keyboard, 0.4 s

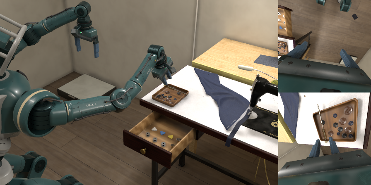R 128 849 1434, 29 90 33, -56 44 -70, 29. L -257 701 1456, 0 100 0, -79 0 61, 110. Camera 1045, -1 54 84, 100 1 0

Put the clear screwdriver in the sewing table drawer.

R> d11 f29 w9
